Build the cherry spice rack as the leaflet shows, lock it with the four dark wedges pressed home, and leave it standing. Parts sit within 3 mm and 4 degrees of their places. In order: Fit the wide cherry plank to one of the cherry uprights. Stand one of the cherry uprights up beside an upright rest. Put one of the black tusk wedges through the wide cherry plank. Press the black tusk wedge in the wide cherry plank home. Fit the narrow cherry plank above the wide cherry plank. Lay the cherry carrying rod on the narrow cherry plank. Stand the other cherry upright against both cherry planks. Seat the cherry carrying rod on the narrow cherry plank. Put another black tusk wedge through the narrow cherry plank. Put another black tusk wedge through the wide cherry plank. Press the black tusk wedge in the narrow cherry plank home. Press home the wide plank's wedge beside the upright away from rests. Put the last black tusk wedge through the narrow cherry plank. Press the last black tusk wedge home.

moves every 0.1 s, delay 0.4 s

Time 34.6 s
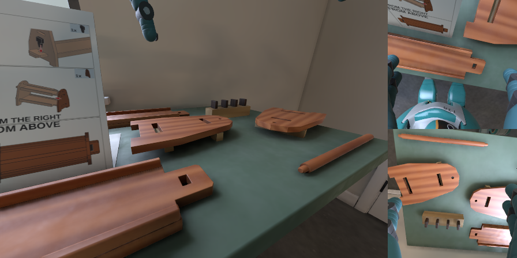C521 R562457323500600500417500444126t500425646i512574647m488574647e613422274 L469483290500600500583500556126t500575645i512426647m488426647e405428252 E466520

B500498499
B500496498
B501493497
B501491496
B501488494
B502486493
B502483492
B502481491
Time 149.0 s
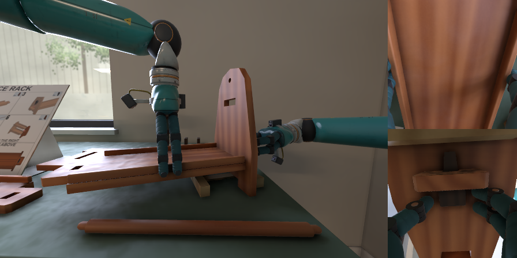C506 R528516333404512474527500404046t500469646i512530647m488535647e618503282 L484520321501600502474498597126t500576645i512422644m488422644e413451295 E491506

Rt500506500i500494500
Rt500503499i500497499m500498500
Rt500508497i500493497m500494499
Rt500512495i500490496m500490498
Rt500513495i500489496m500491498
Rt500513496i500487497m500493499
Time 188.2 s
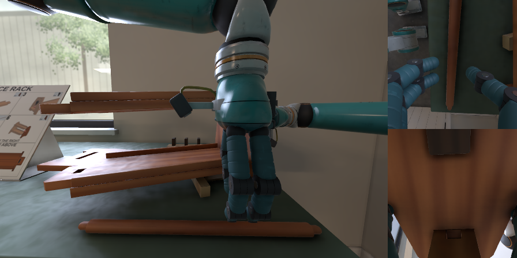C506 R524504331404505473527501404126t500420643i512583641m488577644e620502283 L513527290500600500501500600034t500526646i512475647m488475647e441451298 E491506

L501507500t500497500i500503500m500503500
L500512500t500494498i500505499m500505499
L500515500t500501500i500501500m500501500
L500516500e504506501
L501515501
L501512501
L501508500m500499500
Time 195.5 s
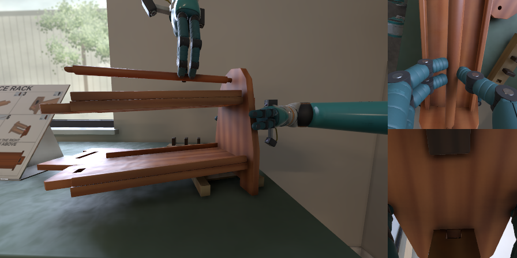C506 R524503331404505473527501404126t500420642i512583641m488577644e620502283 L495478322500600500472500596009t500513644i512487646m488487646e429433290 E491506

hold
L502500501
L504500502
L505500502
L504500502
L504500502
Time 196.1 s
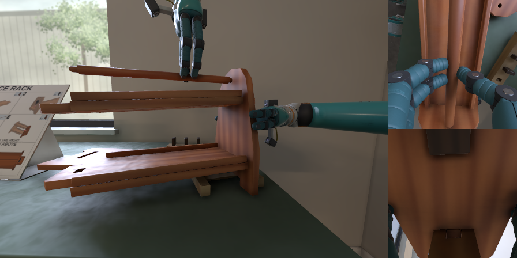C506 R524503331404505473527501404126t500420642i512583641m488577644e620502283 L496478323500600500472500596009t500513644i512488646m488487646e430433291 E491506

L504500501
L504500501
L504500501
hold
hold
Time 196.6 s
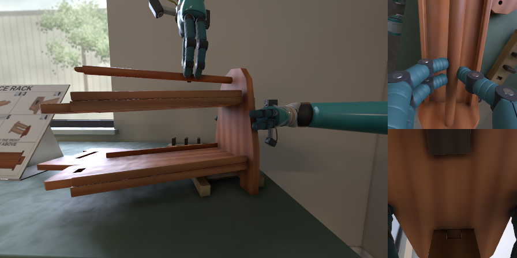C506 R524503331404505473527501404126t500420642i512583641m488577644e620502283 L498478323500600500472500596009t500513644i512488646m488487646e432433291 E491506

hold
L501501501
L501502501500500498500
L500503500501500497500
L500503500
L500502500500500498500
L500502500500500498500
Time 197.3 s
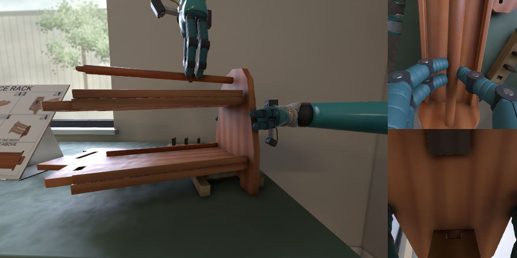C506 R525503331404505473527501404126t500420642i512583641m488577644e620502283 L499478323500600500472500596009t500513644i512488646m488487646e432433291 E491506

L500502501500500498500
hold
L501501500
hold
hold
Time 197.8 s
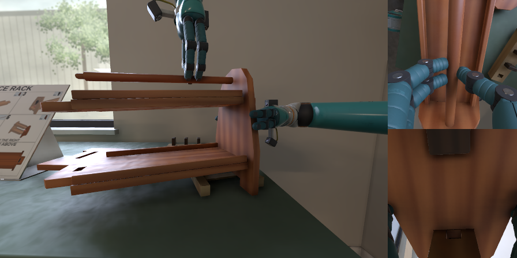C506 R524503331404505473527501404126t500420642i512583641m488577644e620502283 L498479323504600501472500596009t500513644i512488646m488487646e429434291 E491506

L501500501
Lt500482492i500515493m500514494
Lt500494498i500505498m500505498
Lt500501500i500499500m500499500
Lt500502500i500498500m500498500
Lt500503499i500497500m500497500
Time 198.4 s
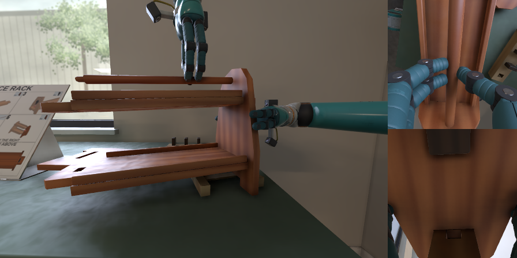C506 R524503331404505473527501404126t500420642i512583641m488577644e620502283 L498479323505600501472500596009t500514645i512488646m488487646e429434291 E491506

Lt500503500i500496500m500496500
Lt500512500i500487500m500488500
Lt500511501m500488501
hold
Lt500504500
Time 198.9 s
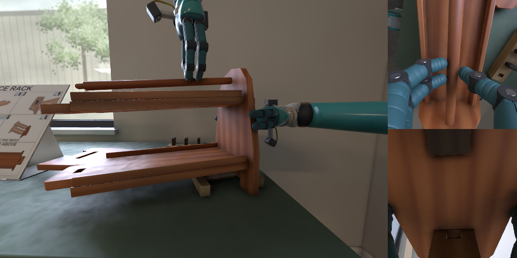C506 R524503331404505473527501404126t500420642i512583641m488577644e620502283 L498479323505600501472500596016t500517645i512484646m488484646e429434291 E491506

Lt500502500m500498500
hold
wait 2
L499493500t500509500i500491501m500492500
L497486501t500517500i500483501m500483500
Ri500485506m500471508 L488485505501502500500t500524500i500476500m500476500
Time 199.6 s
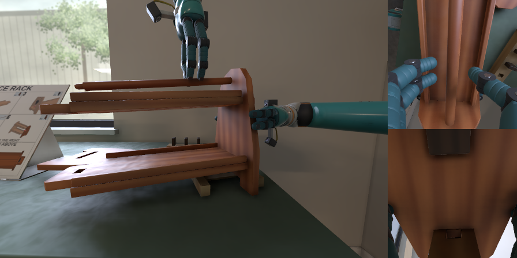C506 R524503331404505473527501404126t500420642i512583641m488577644e620502283 L498479323505600501472500596039t500529645i512473646m488472647e429434291 E491506

R505506502 L478488510500504501500t500524500i500473500m500473500
R505506502499500501500 L467493515500505501500t500527499i500472499m500473499
R505506502 L462498519500506501500t500527497i500473497m500473497
R505506502 L457502521500507502500t500527492i500473491m500473491
R505506502 L455504521499508502500t500523489i500477488m500476488
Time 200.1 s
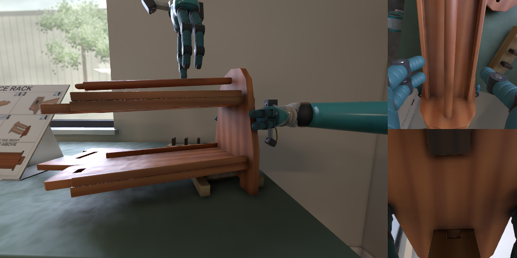C506 R524503331404505473527501404126t500420642i512583641m488577644e620502283 L493473325505600502475500597086t500552646i512449647m488449647e426433290 E491506

R505506502499500501500 L454505521499508502500t500516490
R506506502 L454505521500508502500t500508495
R506506502499500501500 L455504521500508502500t500504498e482504494
R506506502 L457504519500507502500t500501499m500499499
R506506502499500501500 L461509517500506502500
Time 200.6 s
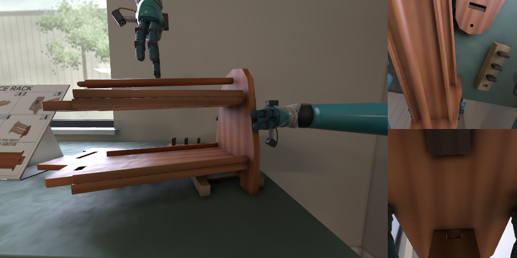C506 R525503331404503473527501404126t500420642i512583641m488577644e619503283 L469474335503600500488500599126t500589636i512412637m488411637e414437288 E491506

R506506502 L466516515500506501500
R506507502499500501500 L474526512500504501500
R506507503 L482535509500502501500
R506507503499500501500 L489543506
L493547504
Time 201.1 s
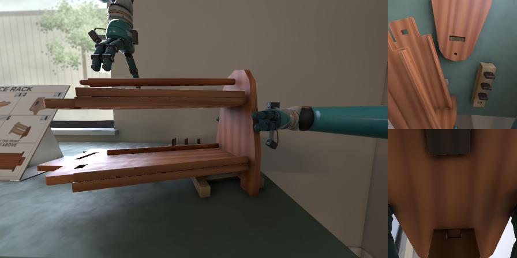C506 R526504331404501473527501404126t500420642i512583641m488577644e619504282 L447479345501600500501500600126t500593634i512409635m488408635e406441286 E491506

L495550502
R505506502500500501500 L497550502
L499546501
L500539500
R504506502499500500500 L500528499e497509500
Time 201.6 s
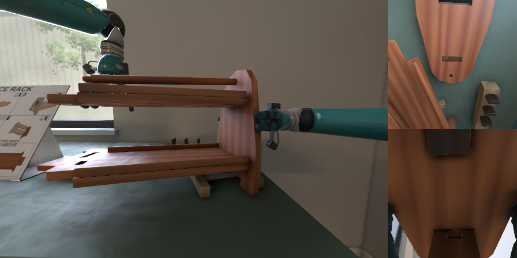C506 R526504332404499473527501404126t500420643i512583641m488577644e619505282 L440502347500600500503500600126t500593634i512409635m488408635e399452286 E491506

L501518500
L501509501
hold
hold
hold
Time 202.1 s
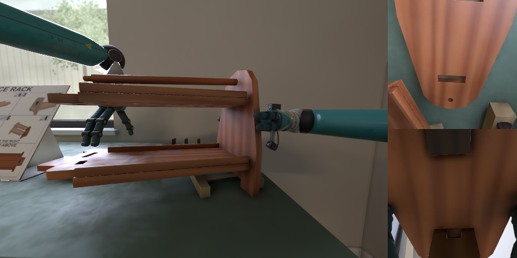C506 R527504332404497473527501404126t500421643i512583641m488577644e619505282 L439520347500600500503500600126t500593634i512409635m488408635e397460286 E491506

hold
hold
L501500501
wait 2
L501504501t500499501i500501501m500502501
L501509501t500492505i500507504m500507504
L501515500t500498501i500501501m500502501
L501519500t500491505i500508504m500508504
L500521501t500501500i500499501m500499501
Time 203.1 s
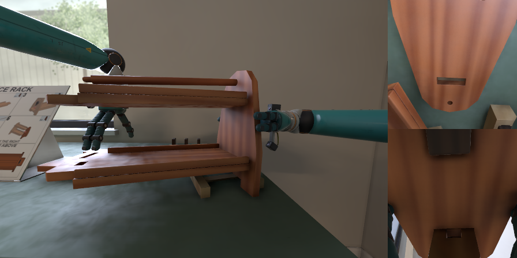C506 R527504332404497473527501404126t500420643i512583641m488577644e619506282 L439522347500600500503500600126t500593634i512409635m488408635e397460286 E491506

L500520501t500496503i500503502m500502502
L500516501t500504498i500497499m500497499
L501510501
R505506502 L501505501i500498499
hold
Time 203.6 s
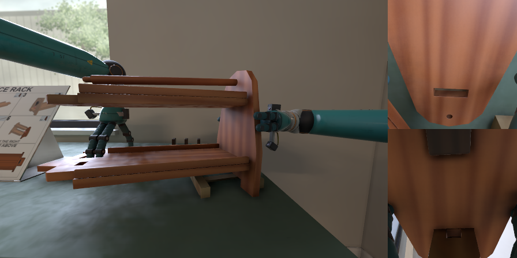C506 R527504332404497473527501404126t500421643i512583641m488577644e619506282 L439531347500600500503500600126t500587638i512413638m488413638e397465287 E491506

hold
hold
Lt500496503i500506504m500505504
hold
Lt500495503m500506504
Lt500495503i500505503m500507504
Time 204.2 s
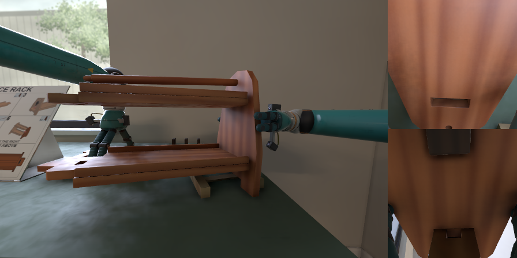C506 R527504332404497473527501404126t500420643i512583641m488577644e619506282 L439534347500600500503500600126t500590636i512412638m488412638e397466287 E491506

Lt500496503i500500499m500507504
Li500500499m500506503
Lt500497502i500499500m500506503
Lt500496502i500503502m500504502
Lt500486505i500511505m500513504
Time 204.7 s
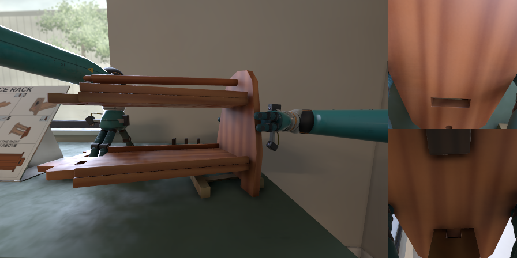C506 R527504332404497473527501404126t500420643i512583641m488577644e619506282 L439534347500600500503500600126t500583641i512417641m488420643e397466287 E491506

Lt500475508i500520508m500522507
Lt500473508i500521507m500525507
Lt500473508i500521507
hold
Lm500524507
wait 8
L500500501
R505506502 L500497501
R506506502499500501500 L500494501
L501490502
R506506502499500501500 L501488502
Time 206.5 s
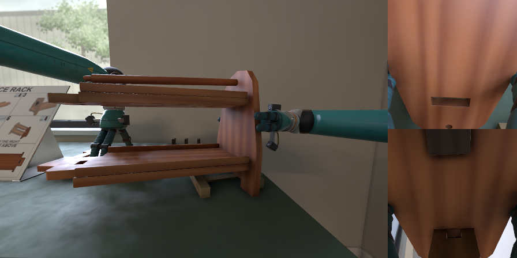C506 R527504332404497473527501404126t500420643i512583641m488577644e619506282 L439534347500600500503500600126t500579643i512419642m488423644e397466287 E491506

R505506502499500501500 L501488502
R505507502 L500487502
R505507502 L500487503
L501491502
Lt500474507m500525507
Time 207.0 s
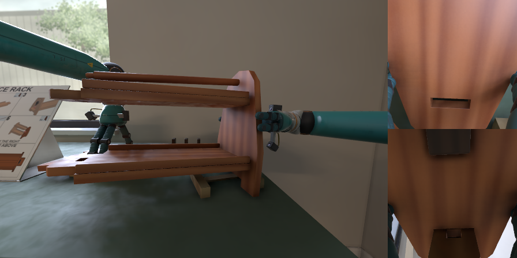C506 R528504332404495473527501404126t500420643i512583641m488577644e619506282 L439529348500600500503500600126t500579643i512419642m488423644e397464287 E491506

hold
L500500501
hold
L500498501500500499500
L500495501500500498500
L499492502500500497500
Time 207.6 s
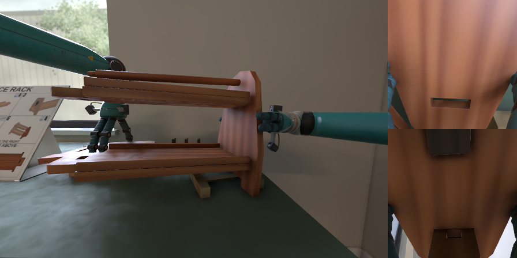C506 R528504332404495473527501404126t500420643i512583641m488577644e619507282 L439526348500600500503500600126t500579642i512419642m488423644e397463287 E491506

L499490502500499495500
L498487502500499493500
L497485501500499492500
L497483502500498490500
L498482502500498489500
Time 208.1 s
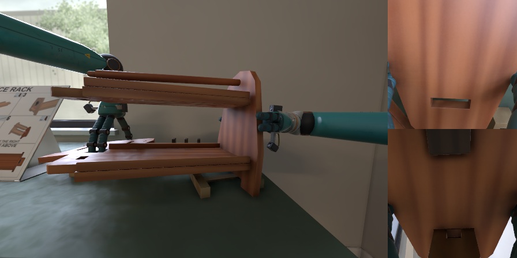C506 R528504332404495473527501404126t500420643i512583641m488577644e619507282 L439523349505600500502500600126t500579642i512419642m488423644e396462286 E491506

L497481503500499490500
L496480504500499490500
L496480504500498489500
L497481503500498489500
L497482502500499490500
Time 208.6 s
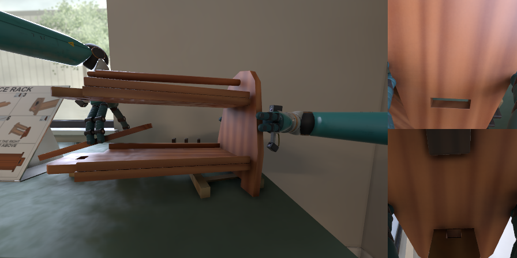C506 R528504332404495473527501404126t500420643i512583641m488577644e619507282 L437514349523597501500499600126t500579642i512419642m488423644e391462282 E491506

L497482501500498490500
L496484499500498489500
L496485496500498489500
L494487493500498490500
L493490490501499490500
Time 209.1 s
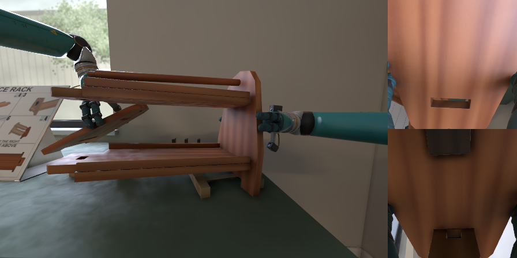C506 R528504332404495473527501404126t500420643i512583641m488577644e619507282 L435504351542590502496499600126t500579642i512419642m488423644e388462279 E491506

L492492487501499489500
L491493484501498489500e480502478
L491494482501498489500t500475507i500520507m500526507
L491494482501498490500
L491495482500498490500
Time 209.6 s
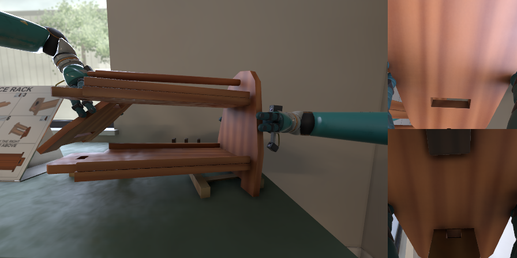C506 R528504332404495473527501404126t500420643i512583641m488577644e619507282 L432498346560580505493499600126t500579642i512419642m488423645e380464272 E491506

L490496482500498489500
L490496482501498489500
L491496482501499489500
L491496482501499489500
L491497483501498490500
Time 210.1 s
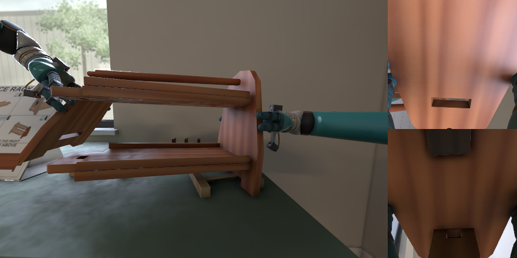C506 R528504332404495473527501404126t500420643i512583641m488577644e619506282 L427494336574566509489499599126t500580642i512420642m488424645e371465258 E491506

L492497482501498490500
L494498481501498490500
L498501480501497490500
L501503479501497490500
L504504478502497490500
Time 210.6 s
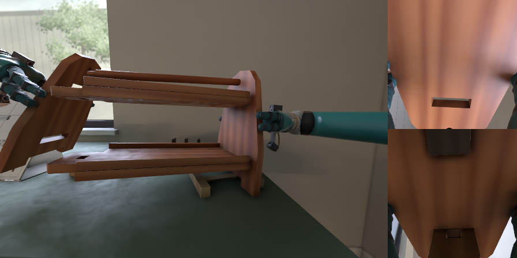C506 R528504332404495473527501404126t500420643i512583641m488577644e619506282 L422492326586550513485499599126t500580642i512420642m488424645e365465244 E491506

L507505478502496490500
L509507478501496490500
L510507478501496491500
L510507480501496492500
L509507483501496493500
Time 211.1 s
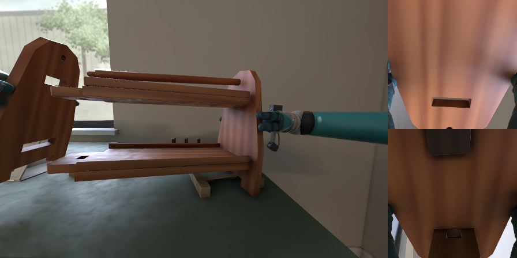C506 R528504332404495473527501404126t500420643i512583641m488577644e619506282 L423493314592532521479499598126t500580642i512420642m488424645e362460230 E491506

L507507487501498494500
L506507490501499496500
L506506493
L505505496
hold
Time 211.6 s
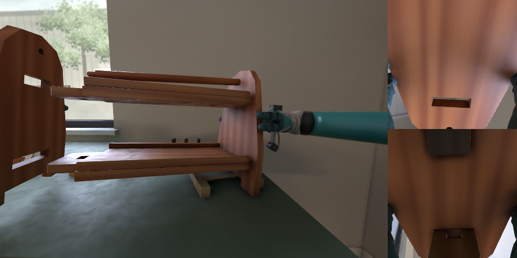C506 R528504332404495473527501404126t500420643i512583641m488577644e619506282 L428498304594517528472500596126t500580642i512420642m488424645e363454222 E491506

hold
hold
E508500
Lt500474508i500518506 E531500
E560500
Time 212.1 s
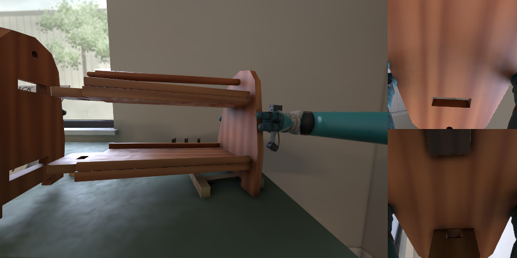C506 R528504332404495473527501404126t500420643i512583641m488577644e619506282 L430499302595516528471500596126t500580642i512420642m488424645e363454221 E491506

E581500
E580500
E558500
hold
R505507500500500501500
hold
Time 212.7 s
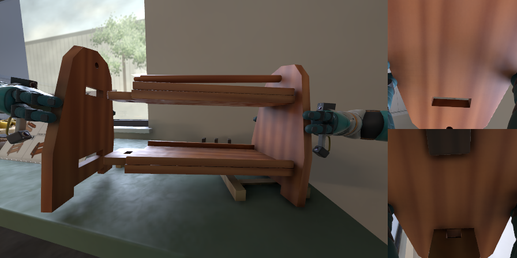C505 R549503324400495493507501400126t500420643i512583641m488577644e628505256 L447498315598516508492500600126t500580642i512420642m488424645e365453250 E508506

hold
hold
hold
L503500500
L504500500
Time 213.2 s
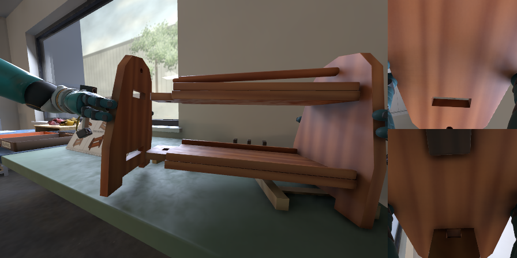C506 R568501315401494513487501401126t500420643i512583641m488577644e631504233 L466497327598516489511500599126t500580642i512420642m488424645e373451278 E514506

L506501500
L508502499
L510502498500501501500
L511501499
L510501499
L509501499
L507501499500500501500
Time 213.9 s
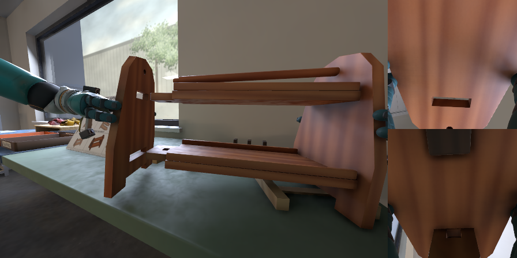C506 R568501315401494513487501401126t500420643i512583641m488577644e631504233 L469498326598517488512500599126t500580642i512420642m488424645e373453280 E514506

L505500500
L503500500
hold
hold
hold
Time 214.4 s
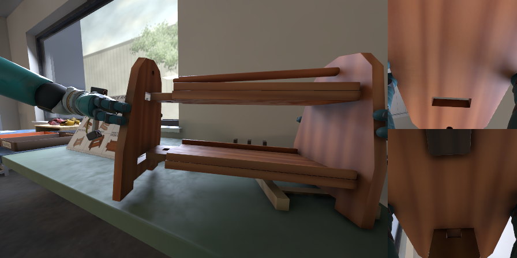C506 R568501315401494513487501401126t500420643i512583641m488577644e631504233 L473498326598518488513501599126t500580642i512420642m488424645e373455281 E514506

L502500500
L503501500
L504500500
L504500500
L504499500
L504499500
